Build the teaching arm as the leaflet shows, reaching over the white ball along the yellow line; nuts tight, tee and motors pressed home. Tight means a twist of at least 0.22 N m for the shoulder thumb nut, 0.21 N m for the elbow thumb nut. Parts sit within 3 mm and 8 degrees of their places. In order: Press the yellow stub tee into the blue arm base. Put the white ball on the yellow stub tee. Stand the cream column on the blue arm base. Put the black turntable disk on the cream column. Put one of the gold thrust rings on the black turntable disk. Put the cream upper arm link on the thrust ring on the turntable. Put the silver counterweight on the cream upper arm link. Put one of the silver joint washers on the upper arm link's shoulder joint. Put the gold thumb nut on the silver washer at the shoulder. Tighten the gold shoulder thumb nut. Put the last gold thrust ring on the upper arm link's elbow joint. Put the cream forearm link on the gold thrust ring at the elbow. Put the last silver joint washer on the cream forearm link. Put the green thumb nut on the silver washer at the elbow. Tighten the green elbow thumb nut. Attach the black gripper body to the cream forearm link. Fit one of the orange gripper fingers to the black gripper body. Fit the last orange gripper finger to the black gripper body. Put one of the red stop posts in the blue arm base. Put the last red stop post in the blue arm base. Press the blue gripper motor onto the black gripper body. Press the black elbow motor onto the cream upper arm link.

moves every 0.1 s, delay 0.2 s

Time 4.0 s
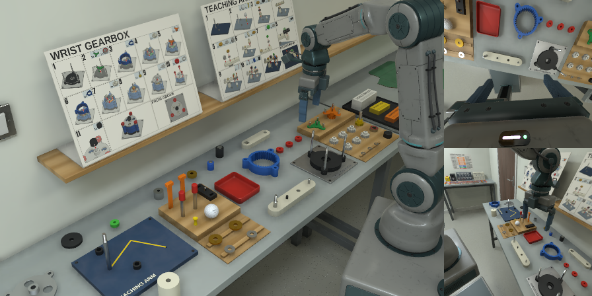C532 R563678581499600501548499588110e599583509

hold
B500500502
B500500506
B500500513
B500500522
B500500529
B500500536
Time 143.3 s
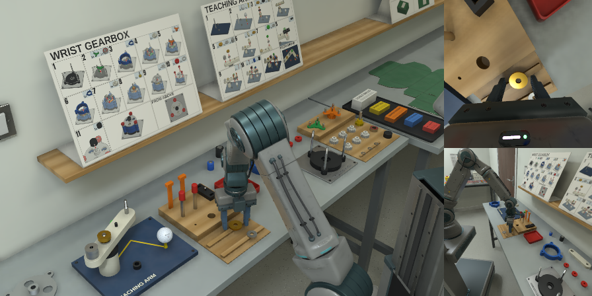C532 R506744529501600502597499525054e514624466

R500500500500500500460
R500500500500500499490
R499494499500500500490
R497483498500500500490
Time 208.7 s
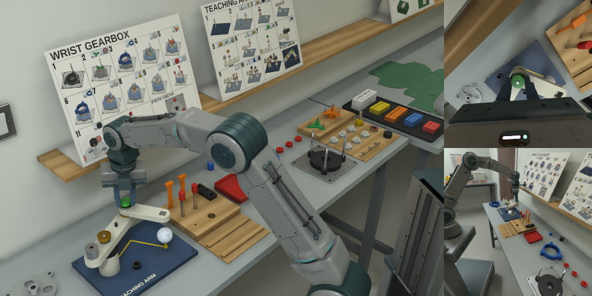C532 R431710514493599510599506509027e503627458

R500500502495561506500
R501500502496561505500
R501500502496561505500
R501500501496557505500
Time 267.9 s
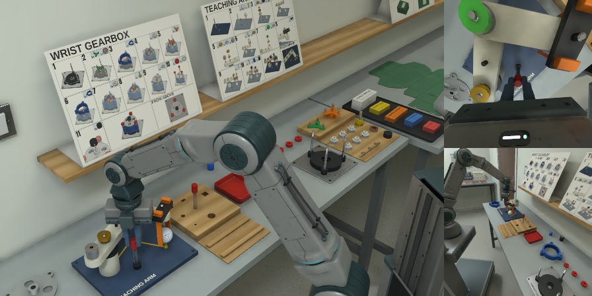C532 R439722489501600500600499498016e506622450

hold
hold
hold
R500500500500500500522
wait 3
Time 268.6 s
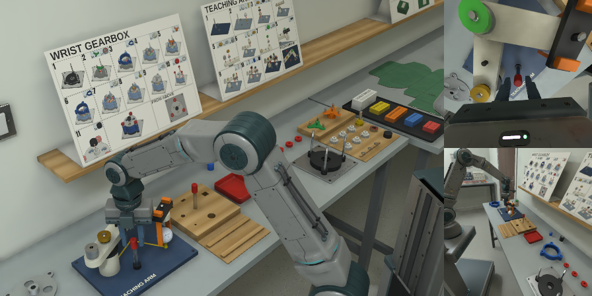C532 R439722489501600500600499498038e507622450

R499497500
R498487499
R500475501
R505462506501500500500
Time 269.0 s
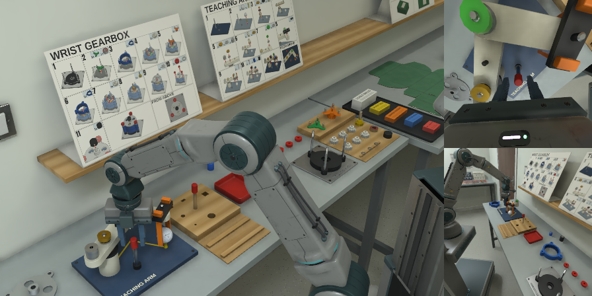C532 R439722489501600500600499498038e507622450

R513457516502500500500
R521458529504500500500
R529467543505500500500
R533478552505500500500
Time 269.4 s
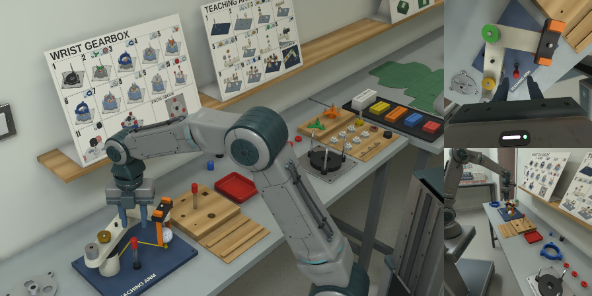C532 R442706492501600502600499499038e512618449

R535490557505500500500
R535505557504500500500
R534515556504500499500
R534519555505500499500
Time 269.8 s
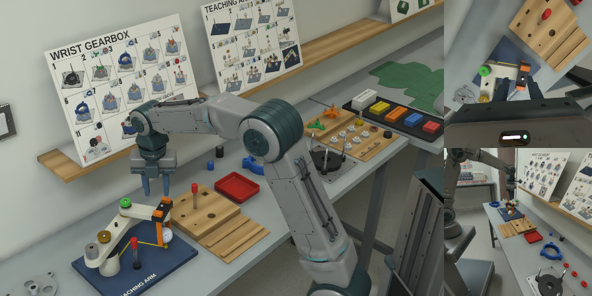C532 R456699513501600509600499499038e519616452

R533517554505500500500
R532514551505500500500
R527513544504500500500
R519513531503500500500
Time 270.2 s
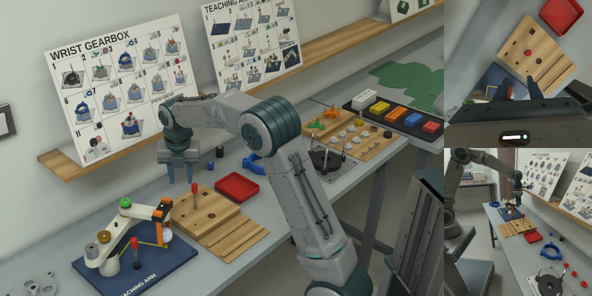C532 R471707538501599515600499498038e519619462

R512511519502500500500
R505506509
hold
hold
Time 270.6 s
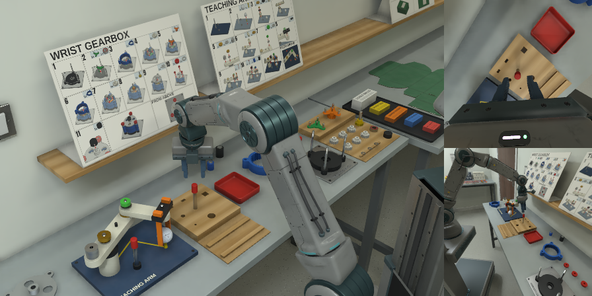C532 R477711547501598518600499499038e519621466

R499512500
R499525501501500501500
R499531502
R500526502
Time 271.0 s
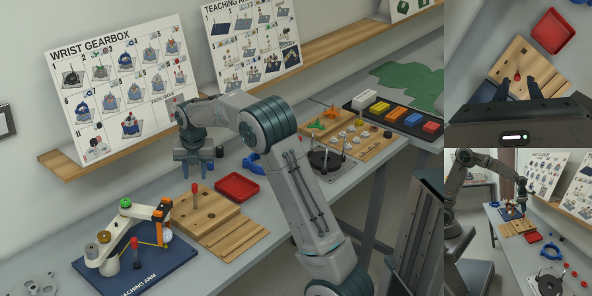C532 R477714547501598519600499499038e518621467

R500517501
hold
hold
hold
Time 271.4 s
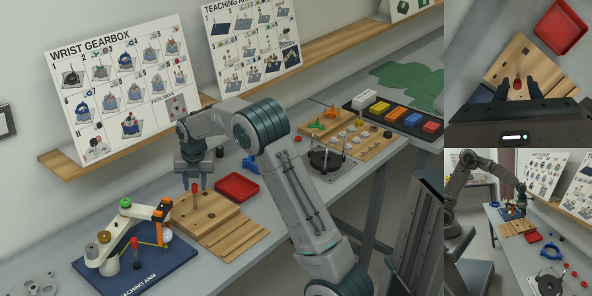C532 R476723548501598519600500499038e515624470

hold
R500500499500500500462
hold
hold
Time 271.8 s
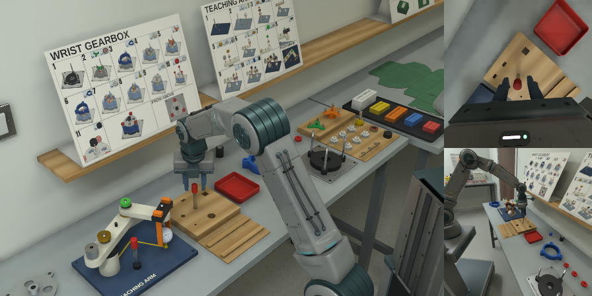C532 R476723548501598519600500499035e516624470

hold
R500498500
R500489501
R499476500
R496463498500498500500
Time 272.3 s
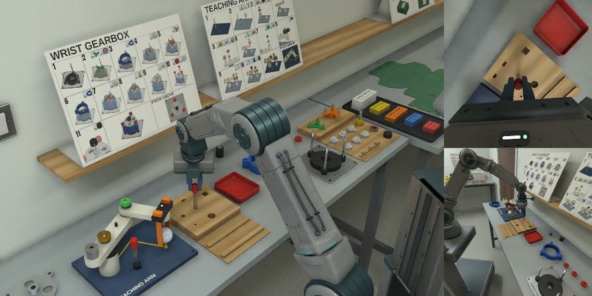C532 R476722548501598519600500499016e516624469

R490457493500497500500
R474460481499494500500
R459467470499492500500e498495486
R450472464500490499500e494498487
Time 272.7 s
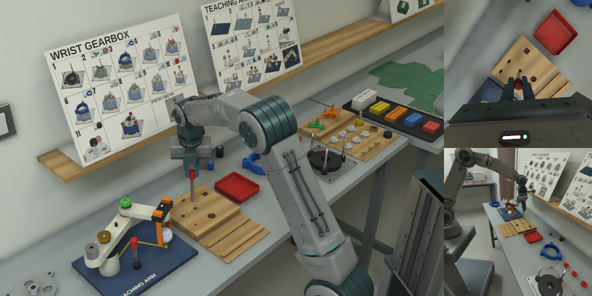C532 R472706545499598519600500503016e518620464

R451472465500490500500
R453468465500490500500
R456464465500491500500
R457463465500490500500
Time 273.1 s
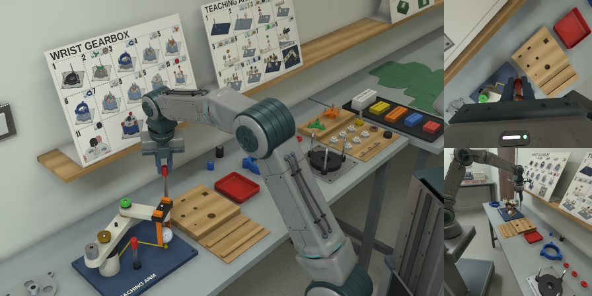C532 R455696532498598519599500515016e516620461

R457466465500490500500
R455475462500490500500
R454486457500490500500
R456504458500490500500
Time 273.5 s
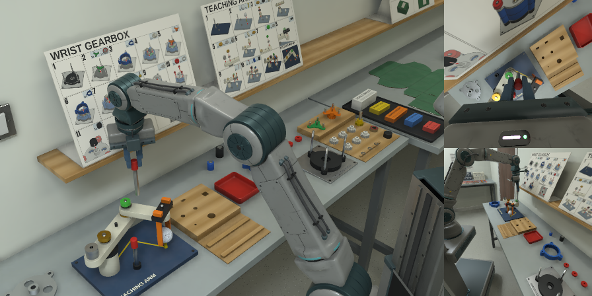C532 R437681518495598519596499528016e511621456

R460521463499490500500
R467541476499491500500
R475553488500493500500
R484558499500495501500
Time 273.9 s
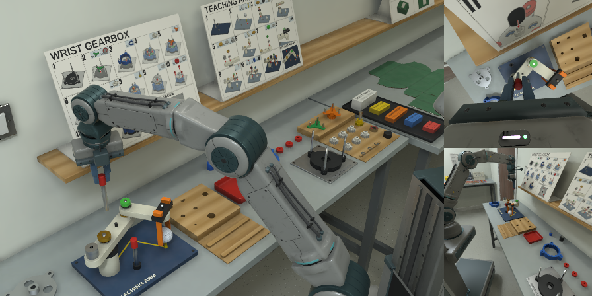C532 R419685503493598517591499541016e503625453

R489555504500496501500
R493544506500497501500
R494531504
R497516502500499500500
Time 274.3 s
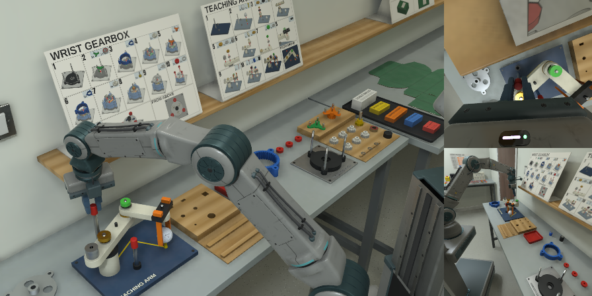C532 R413707502492598517588499548016e496631454

hold
hold
hold
hold
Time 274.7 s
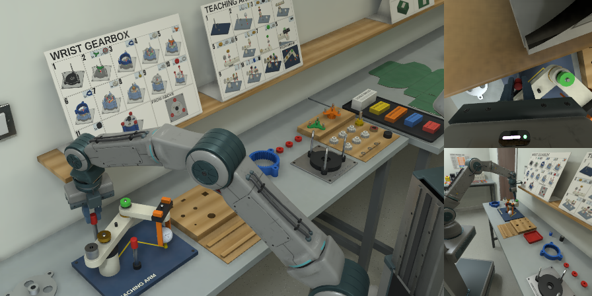C532 R412713503492598517587499549016e493634456

R500502502501500501500
R500504503502500501500
R499506502
R499508501
R499510500
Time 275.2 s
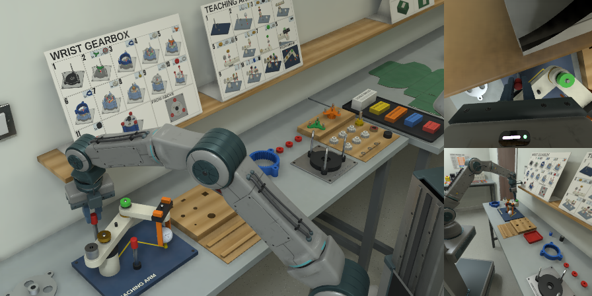C532 R412714504491598518587499549016e493634456

R500511500
R500508500
hold
hold
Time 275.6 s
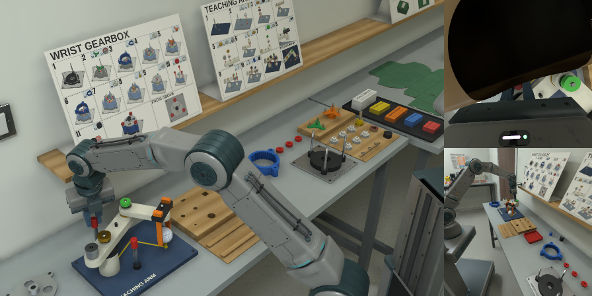C532 R411719504491598518587499549016e492635456

hold
R500506499
R501513499
R501514499
R500508499
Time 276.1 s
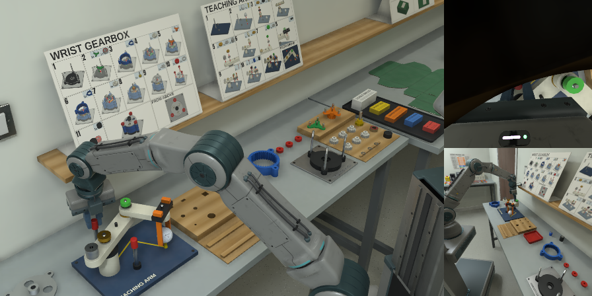C532 R411720504491598518587499549016e492635456

hold
R500501499
hold
hold
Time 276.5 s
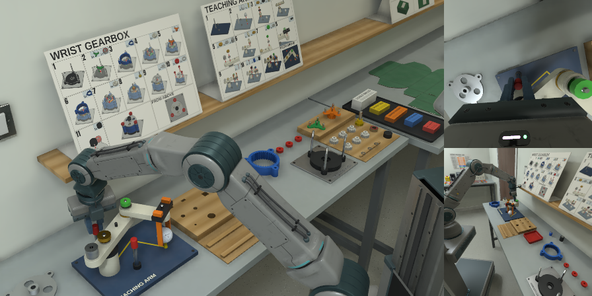C532 R412723504491598519587499549016e491636456

R501501499500500500528
hold
R500500500
hold
R500493501
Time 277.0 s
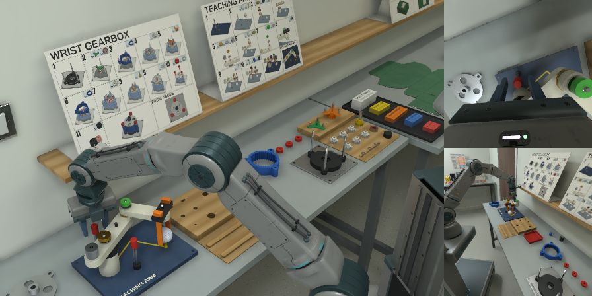C532 R412724503491598519587499549044e491636456

R501481500
R503463501500499501500
R504448501501498501500
R513449512502497502500
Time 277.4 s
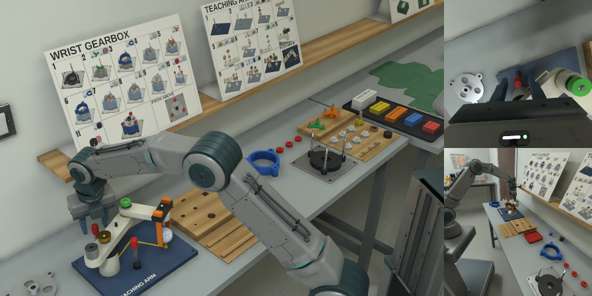C532 R412721504491598519587499549044e492635455

R526464529503495503500
R538486546504493504500
R542505553504492504500
R542518552504492504500
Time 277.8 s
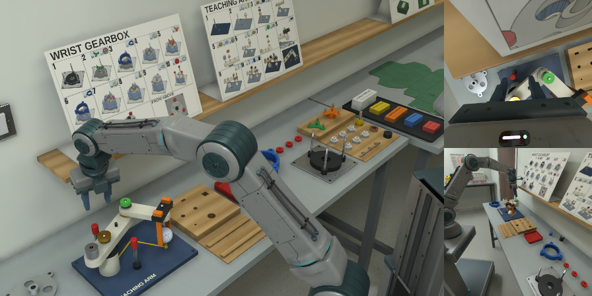C532 R417702508487597521585500553044e500628455

R543522551504493505500e526493523
R544522550505493505500e527495524
R546521549505493504500
R546523546504493504500
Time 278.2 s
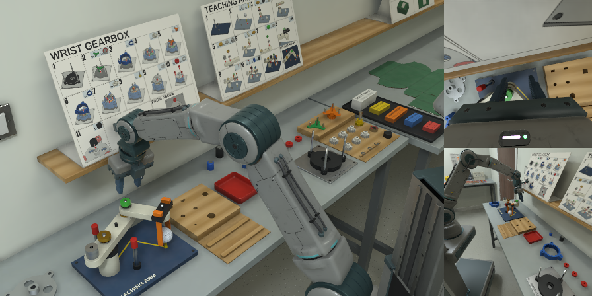C532 R434707529479595524579502562044e511623463

R547525544504493504500
R548525543504493504500
R547523542505492504500
R547520544505492505500
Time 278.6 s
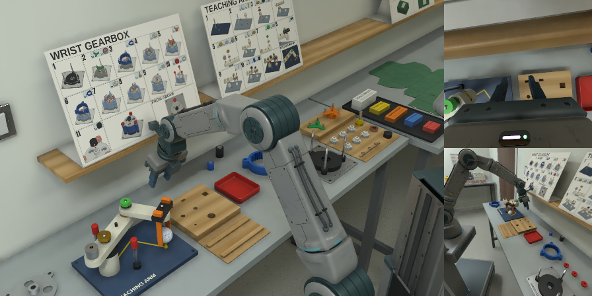C532 R453717548470591527572502569044e522623473

R548518546504493505500
R549515549504493504500
R549511552505493504500
R549508552505492505500
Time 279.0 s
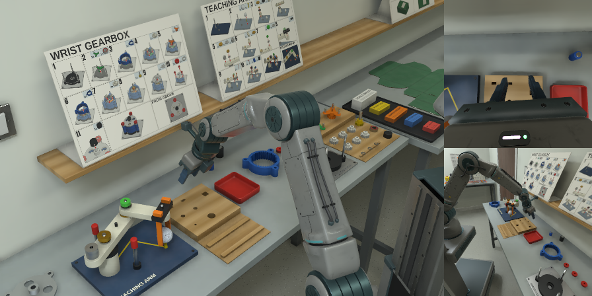C532 R475726568461587529563502577044e539629490

R548508552504492505500
R535509549504493504500
R513511544503495503500
R492510537
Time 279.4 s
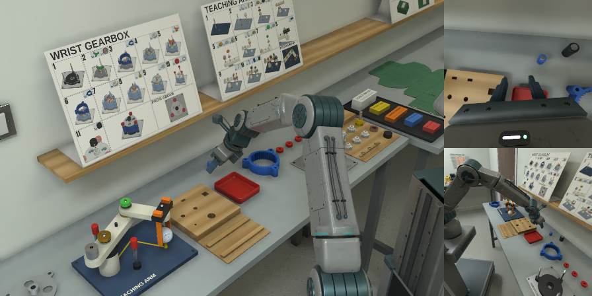C532 R492729587454583530555501583044e552636500

R479505530
R475501525501500500500
R476500521
R482501516
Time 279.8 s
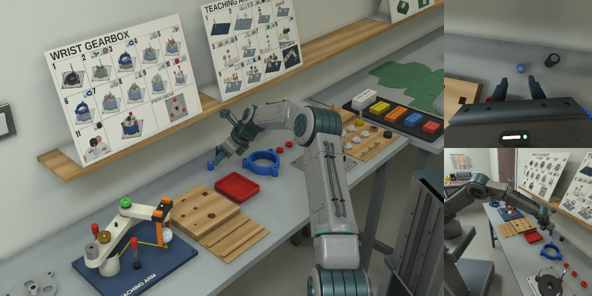C532 R493733602450581530551500586044e552650510

R491500508
hold
hold
hold
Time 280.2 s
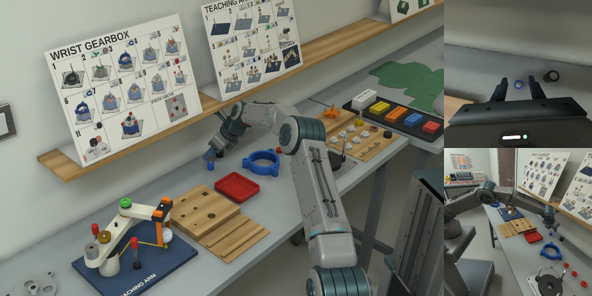C532 R486733609450581530551500586044e546657514

hold
R500509499
R500519499
R500525499
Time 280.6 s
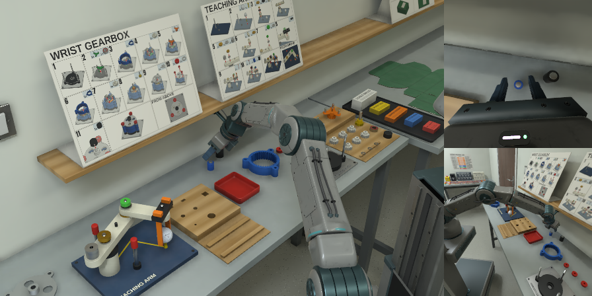C532 R486733609450581530551499586044e546657514

R500522500
R500514499
hold
hold
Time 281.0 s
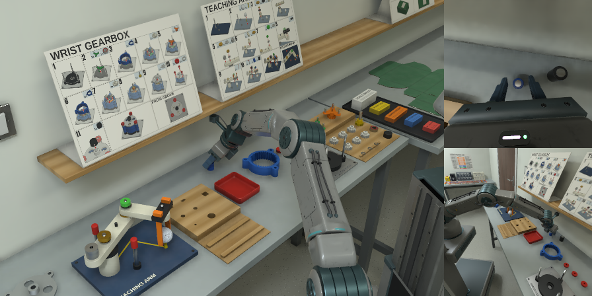C532 R486742609450581530551500586044e546660516

hold
hold
R500500500500500500460
R500500500500500500460
R500500500500500500474
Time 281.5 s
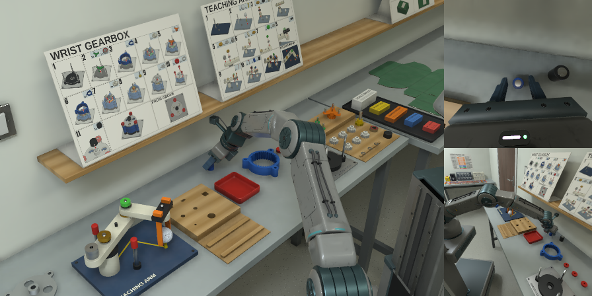C532 R486742609450581530551500586026e546661516

hold
R501499499
R506494494
R512488488
R519488481
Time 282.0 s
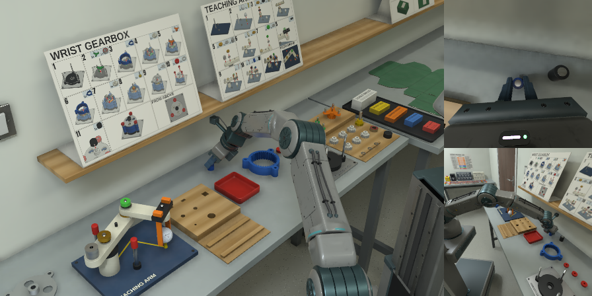C532 R486742608450581530551500586022e546661516

R522491476
R521485477500498500500
R517473478500496500500
R506461470499490500500
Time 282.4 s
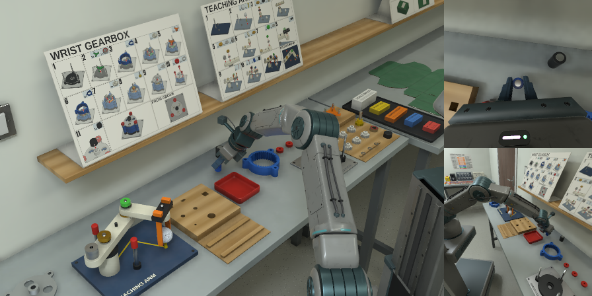C532 R494737599450581531551499586022e555649510

R494456458499484500500
R481460446500478500500e512472476
R473469439500475500500e509477479
R469476436499474500500
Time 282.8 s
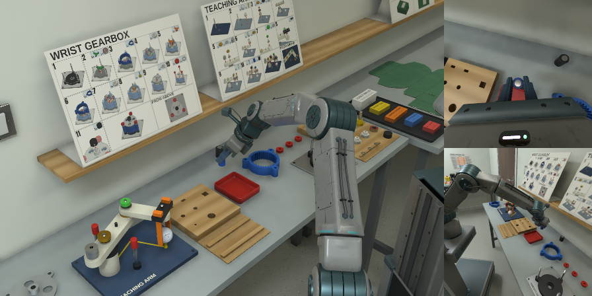C532 R493721584445581520533499594022e560637500

R469477435499474500500
R469478434499474500500
R468478433499474500500
R468478434500473500500
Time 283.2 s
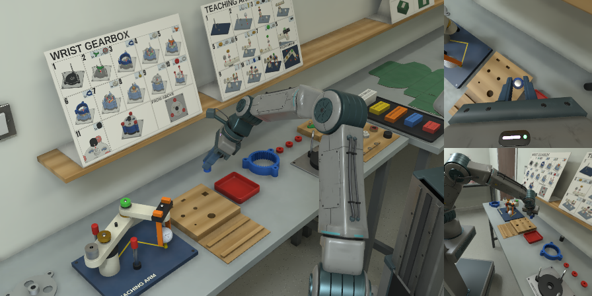C532 R481712558441581500499499600022e561629492

R470477434500473500500
R470477436499474500500
R470478438499474500500
R470480439499475500500
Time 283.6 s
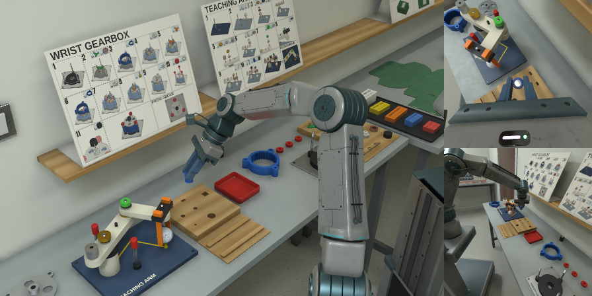C532 R470704535445581482467499595022e559624487

R472484441500476500500
R479495454500480500500
R487505470499486500500
R495507487499493500500
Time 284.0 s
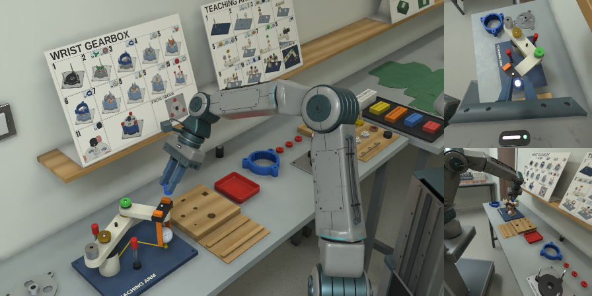C532 R458696511454581464438499578022e553621483

hold
hold
R500500501
hold
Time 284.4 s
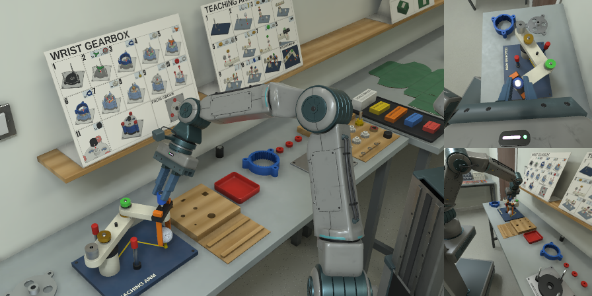C532 R456698506458581460431500572022e550622484

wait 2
R500501501
R500503503
R500506503
R500508501
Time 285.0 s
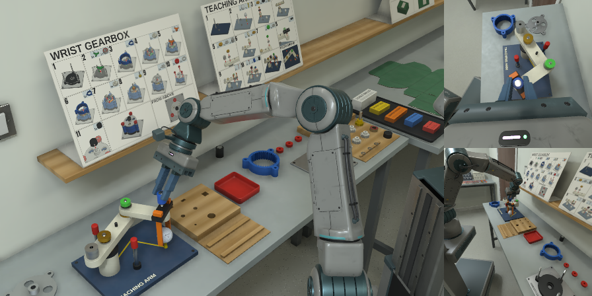C532 R456699506458581460431500572022e550623484

R500509499500500501500e503504507
R500509499
R500507501
R500503500
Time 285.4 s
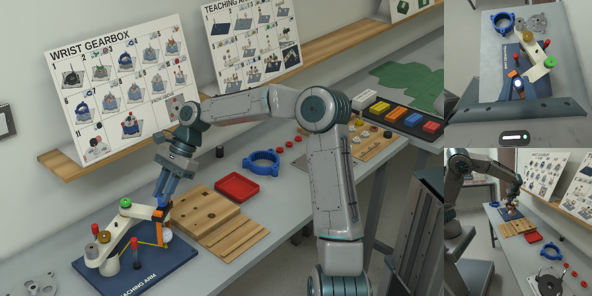C532 R456702507458581460431500572022e550624486

hold
hold
R501506500
R502511500
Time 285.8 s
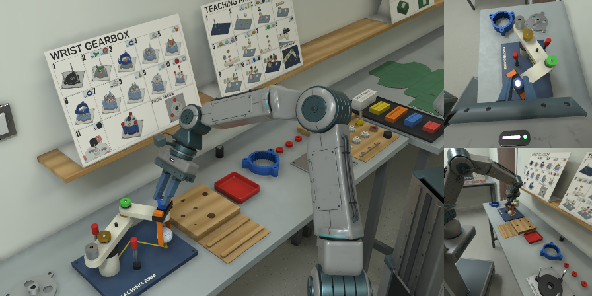C532 R456703507457581460431499572022e551624487

R502509500
R502506500500500499500
hold
hold
